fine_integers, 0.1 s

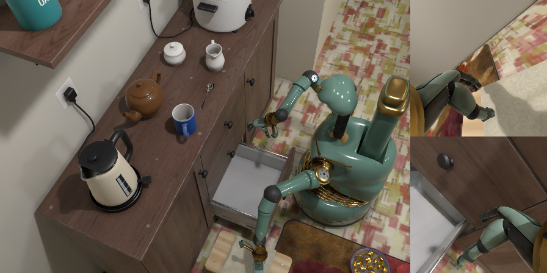R 394 37 405, 0 0 -100, 100 0 0, 81, tips 13 -10 103, 18 89 104, 3 90 105. L 181 598 190, 0 0 -100, 40 -92 0, 52, tips 13 -7 104, 18 -71 105, 3 -71 105. Camera 16 1059 2068, 30 -46 -84, -90 -42 -10
39409,3697,40468,22202,22224,-32,8060,1260,-1026,10333,1784,8897,10428,338,8956,10528,18137,59836,19046,-30758,-6394,17,5181,1290,-677,10425,1786,-7116,10520,343,-7120,10538

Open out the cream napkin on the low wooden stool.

39420,3687,40455,22214,22217,-52,8060,1259,-1023,10334,1784,8896,10429,337,8955,10528,18212,61333,17955,-29669,-10359,39,5187,1295,-684,10427,1744,-7188,10511,296,-7120,10508
